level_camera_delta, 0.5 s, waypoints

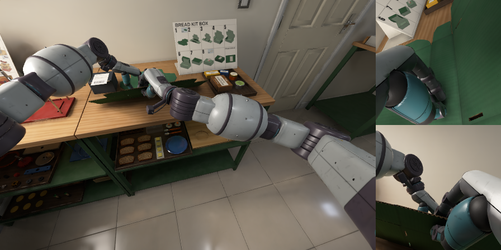R -184 334 521, -60 65 47, -21 -69 69, 0, tips 23 51 150, 29 69 153, 6 71 152. L -286 446 686, 0 100 -1, -80 0 -61, 4, tips 21 -46 154, 30 -71 155, 6 -70 154. Base. Camera 1320, 0 73 69, 100 0 0

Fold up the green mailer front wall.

R489470534476500491500t502518493i500486495m500495499 L499507500500500500502t502502500i500501500m500500500 B500500500
